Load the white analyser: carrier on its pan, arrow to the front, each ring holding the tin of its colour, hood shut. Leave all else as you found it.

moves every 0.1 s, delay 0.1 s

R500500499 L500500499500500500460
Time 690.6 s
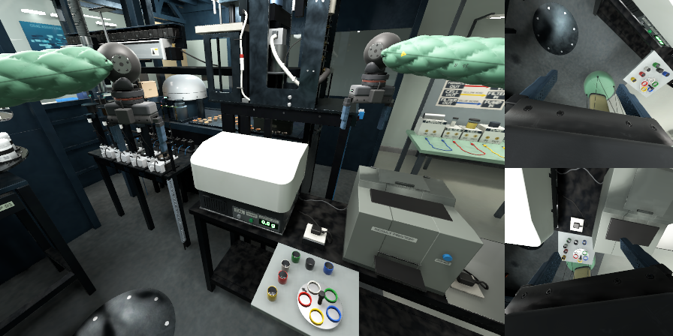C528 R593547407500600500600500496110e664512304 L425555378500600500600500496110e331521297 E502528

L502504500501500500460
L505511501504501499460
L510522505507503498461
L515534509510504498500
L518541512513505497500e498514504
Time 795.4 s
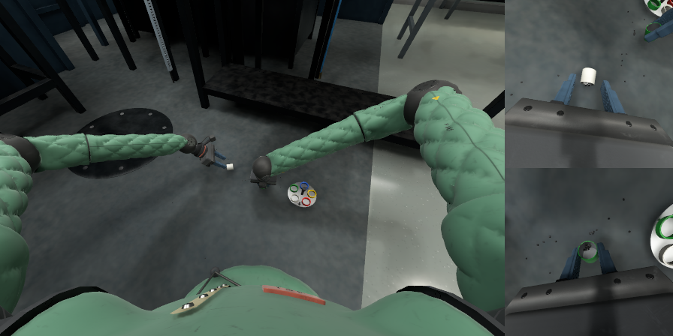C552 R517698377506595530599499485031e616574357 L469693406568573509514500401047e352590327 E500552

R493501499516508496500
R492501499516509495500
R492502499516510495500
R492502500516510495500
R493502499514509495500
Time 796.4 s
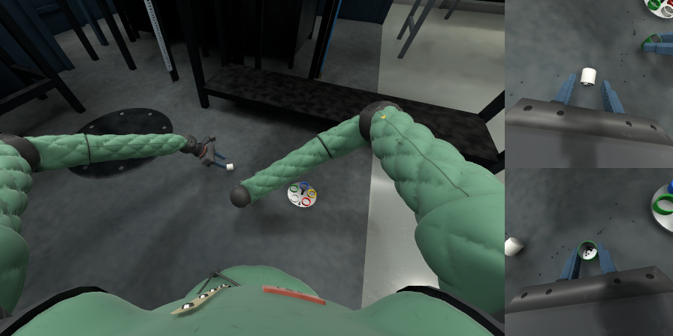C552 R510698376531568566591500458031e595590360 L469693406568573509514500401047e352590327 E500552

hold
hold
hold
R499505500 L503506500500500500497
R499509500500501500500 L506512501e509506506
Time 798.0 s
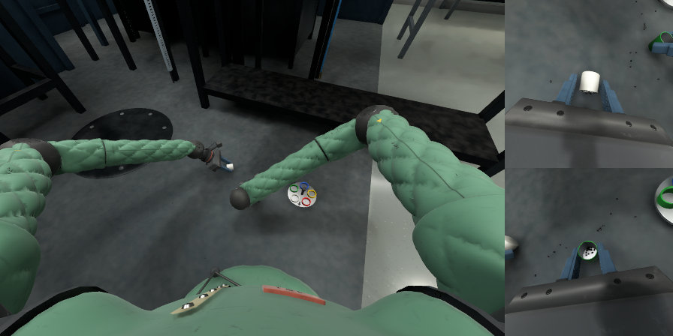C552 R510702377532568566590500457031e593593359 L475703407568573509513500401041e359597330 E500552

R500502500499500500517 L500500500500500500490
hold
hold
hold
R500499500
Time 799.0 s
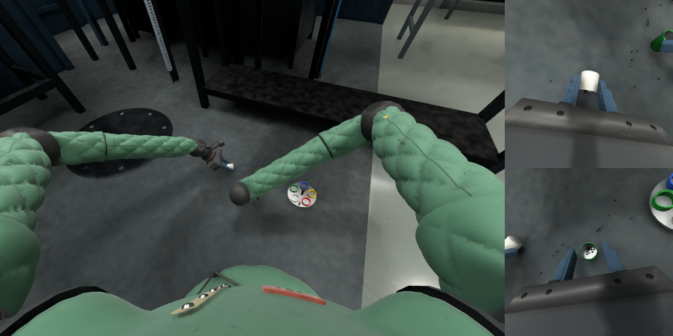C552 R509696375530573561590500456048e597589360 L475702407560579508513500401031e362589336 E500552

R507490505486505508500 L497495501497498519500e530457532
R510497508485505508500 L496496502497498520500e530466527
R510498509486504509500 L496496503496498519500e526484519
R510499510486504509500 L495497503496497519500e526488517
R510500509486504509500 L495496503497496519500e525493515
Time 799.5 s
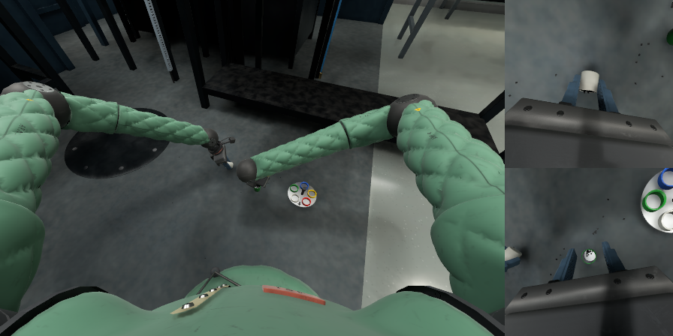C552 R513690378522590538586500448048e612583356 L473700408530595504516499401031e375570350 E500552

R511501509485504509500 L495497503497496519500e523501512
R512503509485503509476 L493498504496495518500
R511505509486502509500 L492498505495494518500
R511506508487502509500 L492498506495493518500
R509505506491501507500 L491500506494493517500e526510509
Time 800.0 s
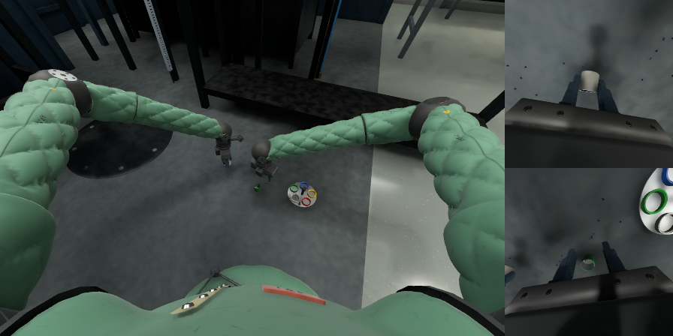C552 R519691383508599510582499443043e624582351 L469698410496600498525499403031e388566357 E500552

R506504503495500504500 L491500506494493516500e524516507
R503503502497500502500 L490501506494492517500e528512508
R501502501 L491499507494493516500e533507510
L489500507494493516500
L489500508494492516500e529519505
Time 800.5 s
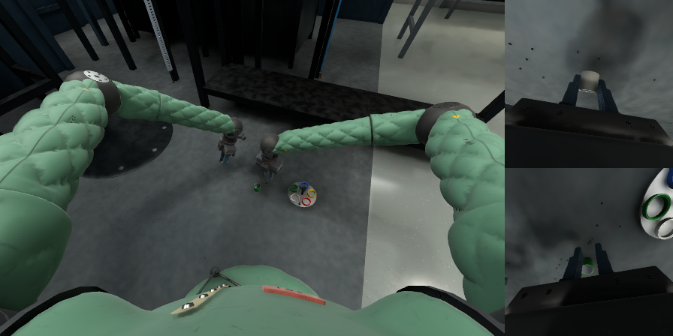C552 R522693385500600500582500442024e628583348 L464698413466593484539498408031e403570362 E500552

L488502508492491515500e524529500
L487502508492490514500
L487502509493491514500
L489501509493492513500
L492500507494493510500
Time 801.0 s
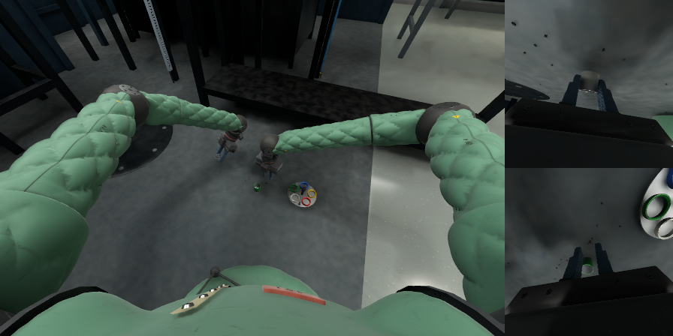C552 R521693385500600500582500442024e628583348 L457698418447577464555499416031e418581364 E500552

L495499504497496506500
L497501502499499503500
hold
hold
hold
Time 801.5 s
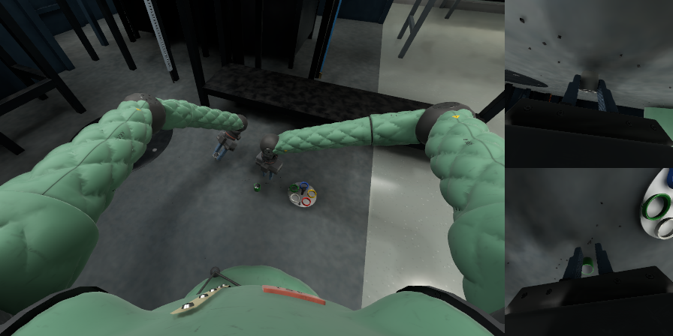C552 R521693385500600500582500442024e628583348 L454698420442568456561500420031e426586363 E500552

hold
hold
hold
L500505499
L500510499
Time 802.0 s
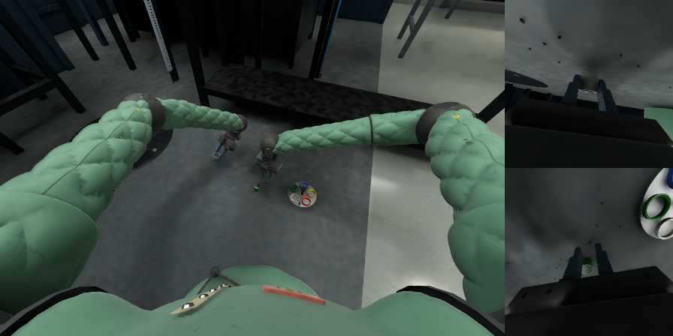C552 R521693385500600500582500442024e628583348 L454698420442568456560500420031e426586364 E500552

L500510499
L499507500
L500504500
L500502499500499500517
hold
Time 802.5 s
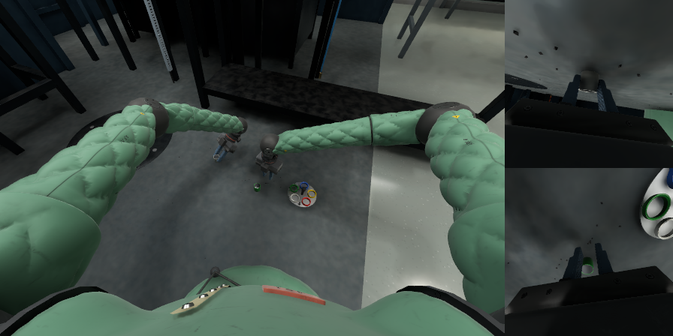C552 R521693385500600500582500442024e628583348 L454702420442568456560500420031e427589363 E500552

hold
hold
L500499501
L502493501501500498500
L503486502503500496500e489486503
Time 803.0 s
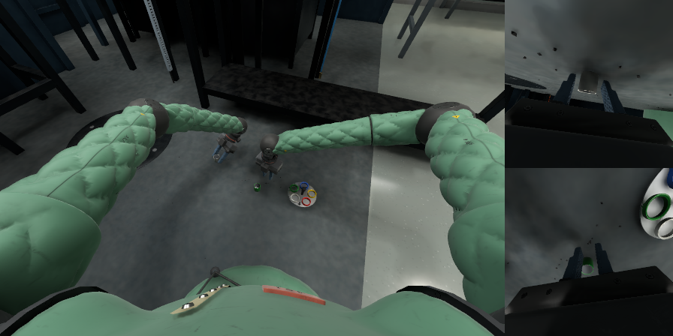C552 R521693385500600500582500442024e628583348 L454702420442568455561500421048e427590363 E500552

L505477504506500493500e479475504
L508473505507500491500e474473502
L508479507509499488500e473478501
L509490507510499487500e473486497
L509496507510500487500
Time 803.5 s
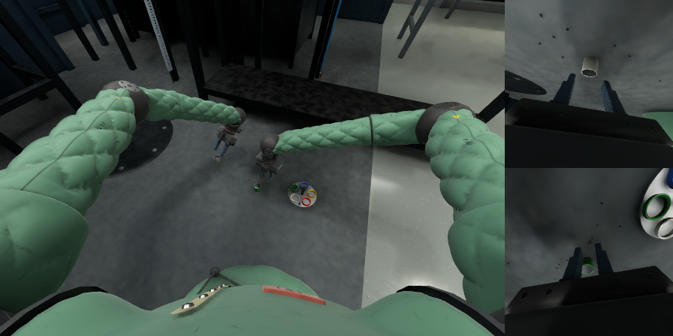C552 R521693385500600500582500442024e628583348 L457691423453580464561500421048e415576364 E500552

L510497508510500486500
L510499507510500486500
L509499507511500486500
L509500507511500486500
L507502506510500486476
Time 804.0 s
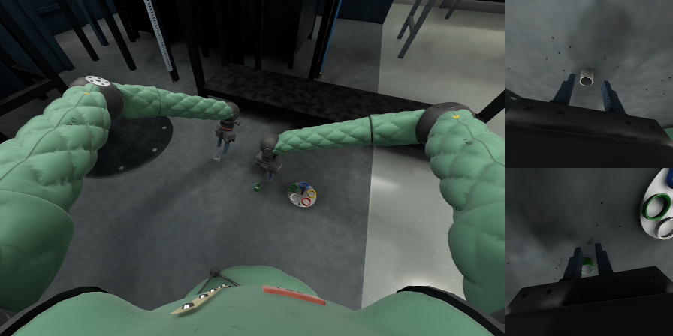C552 R522693385500600500582500442024e628583348 L463690427475595481561500421048e400573361 E500552

L507505505510500487500e477504490
L505506504509499488500e480505491
L503504502507500491500
L501502501505500494500
L501501501
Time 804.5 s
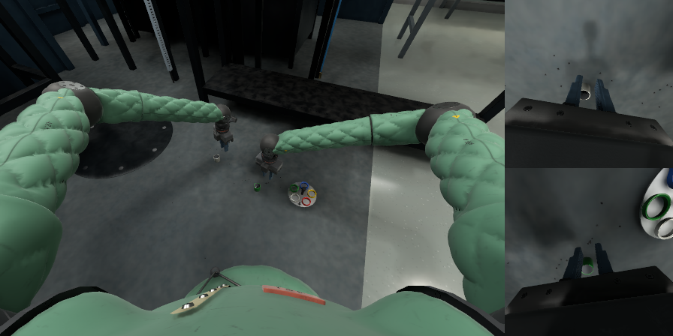C552 R522693385500600500582500442024e628583348 L466692429497600498561500421024e388574356 E500552

L500502500
hold
hold
hold
R501505500 L503504494500501500500
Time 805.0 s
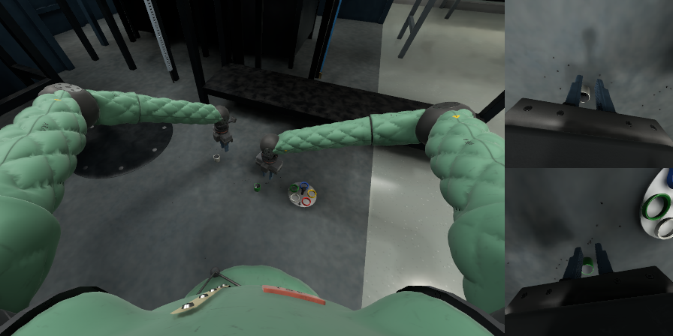C552 R522693385500600500582500442024e628583348 L466692429500600500562500421024e387575355 E500552

R501510500 L506508487500502499525
R501517499 L510515480500503499500
R501520499500500501500 L511519477500504500500e504509500
R501518499 L509521481
R500511500 L504515491
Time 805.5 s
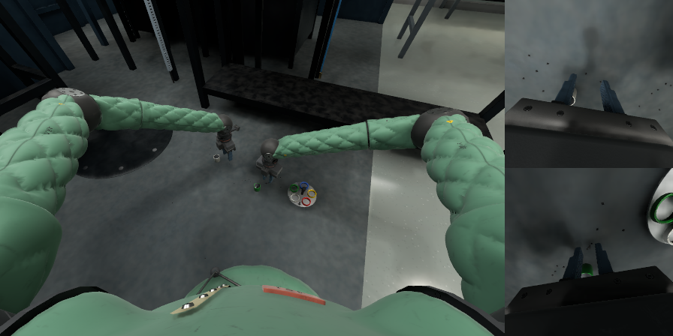C552 R522700384500600499582500442024e627587348 L471699420500600500557500418049e387577354 E500552

R500505500 L501509497
R501503500 L501504500
L501502500
hold
hold
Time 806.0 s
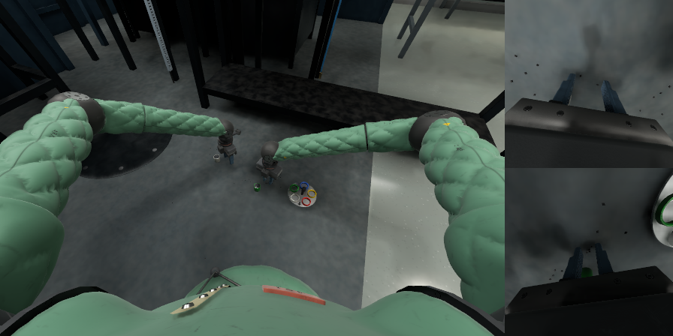C552 R522703385500600500582500442024e627589347 L471703419500600500558500418049e388580354 E500552

R499504499501500500500 L499504499
R498508498 L499508498500501500500
R498508498 L499509498
R500505500 L500506499
R500503500
hold
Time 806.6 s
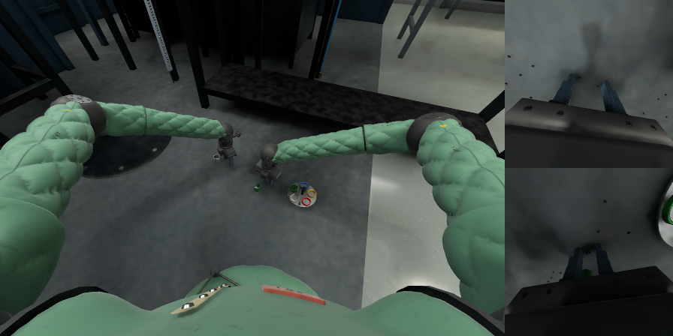C552 R522705384500600500582500442024e626591347 L471706419500600500557500418049e388582354 E500552

hold
R500502500500499500500
hold
hold
L500501500
R500501500500500500482 L500501500500500500460
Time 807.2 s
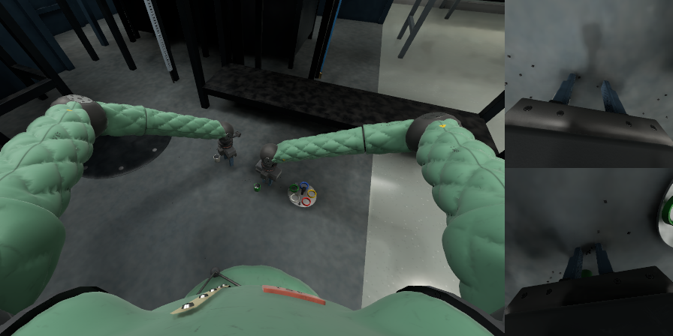C552 R522705384500600500582500443025e626591347 L471706419500600500557500418049e388582354 E500552

L500501500500500500460
L500501500500500500460
L500501500500500500476
hold
hold
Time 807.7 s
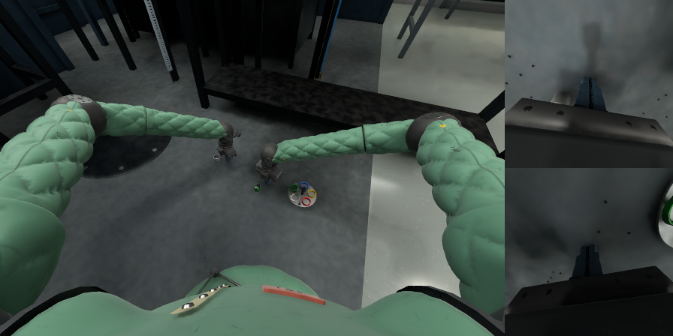C552 R522705384500600500582500443003e626590347 L471706419500600500557500418003e388582354 E500552

R500500500 L500499500
R499494499 L499493500
R498485498 L497484501e495490500
R494477496 L492476501e490484499
R489475492 L486475502e485484496
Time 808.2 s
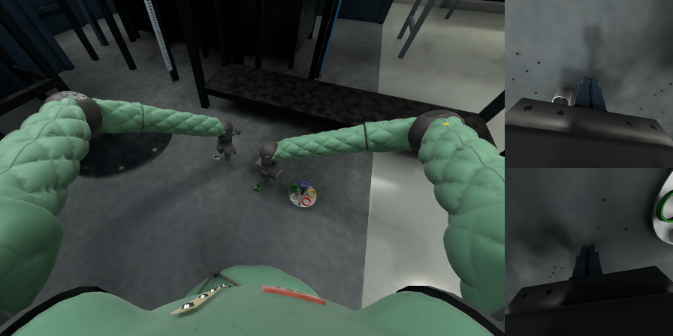C552 R521701383500600500582500443003e626589348 L470701419500600500557500418004e387579354 E500552

R480483486 L474484504e482491493
R473494481 L466494505e480497490
R477503483 L469503504e484501491
R485507489 L481506502e492503495
R493506495 L491506501
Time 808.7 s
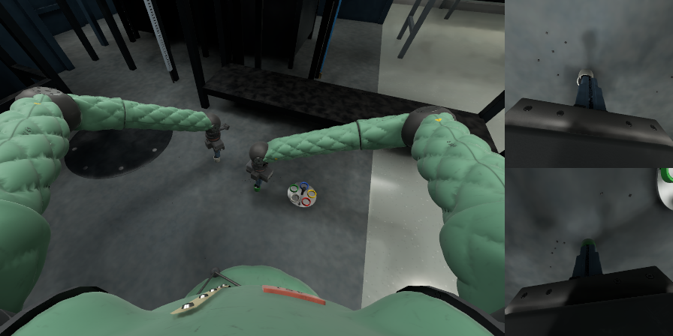C552 R510696375500600500582500443003e621588351 L455696421500600500557500418004e376574350 E500552

R498503499 L498503501
hold
hold
hold
hold
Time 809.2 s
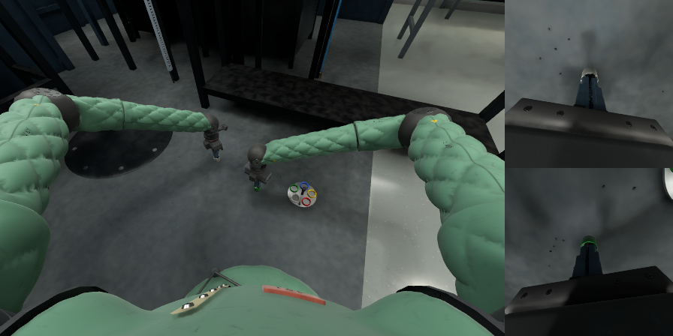C552 R509697375500600500582500443003e620589351 L455697421500600500557500418004e376575350 E500552

hold
hold
hold
hold
hold
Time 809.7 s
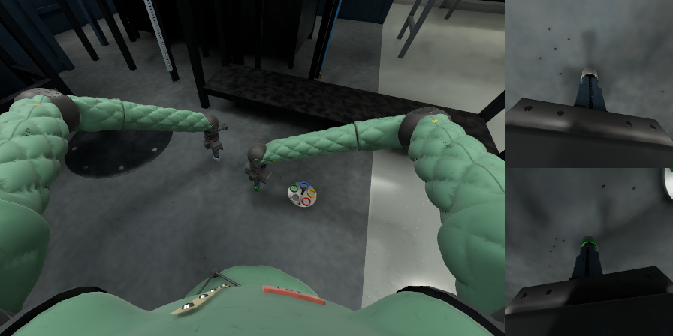C552 R509697375500600500582500443003e620589351 L455697421500600500557500418004e376575350 E500552

hold
hold
hold
hold
hold
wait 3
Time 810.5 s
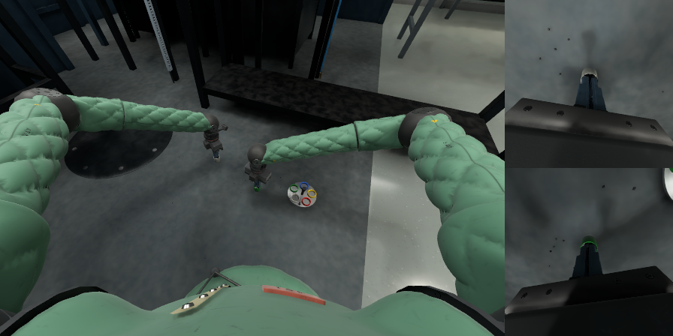C552 R509697375500600500582500443003e620589351 L455697421500600500557500418004e376575350 E500552

hold
hold
hold
hold
hold
hold
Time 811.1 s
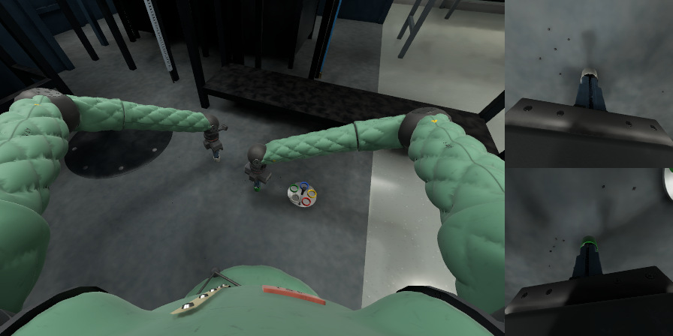C552 R509697375500600500582500443003e620589351 L455697421500600500557500418004e376575350 E500552

hold
hold
hold
hold
hold
